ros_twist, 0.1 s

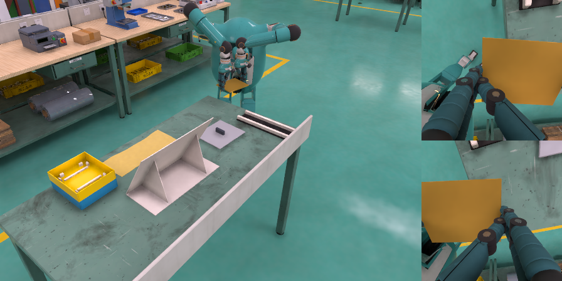R 421 -93 151, -1 1 -100, 67 -74 -2, 0, tips 0 23 143, 12 23 158, -12 23 157. L 339 -1 148, 1 0 -100, 67 -74 0, 0, tips 0 -24 142, 12 -23 157, -12 -24 157. Base. Camera 2313 -106 1052, -82 -3 -57, -4 100 0

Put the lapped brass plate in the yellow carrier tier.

right_twist: {linear: {x: -0.001, y: 0.001, z: 0.010}, angular: {x: 0.00, y: 0.00, z: 0.00}}
right_gripper: {position: 0.000}
right_thumb: {thumb_x: 0.000, thumb_y: 0.000, thumb_z: 0.000}
right_index: {index_x: 0.000, index_y: 0.000, index_z: 0.000}
right_middle: {middle_x: 0.000, middle_y: 0.000, middle_z: 0.000}
left_twist: {linear: {x: -0.002, y: -0.002, z: 0.009}, angular: {x: 0.00, y: 0.00, z: 0.00}}
left_gripper: {position: 0.000}
left_thumb: {thumb_x: 0.000, thumb_y: 0.000, thumb_z: 0.000}
left_index: {index_x: 0.000, index_y: 0.000, index_z: 0.000}
left_middle: {middle_x: 0.000, middle_y: 0.000, middle_z: 0.000}
cmd_vel: {linear: {x: -0.011, y: -0.015}, angular: {z: 0.00}}
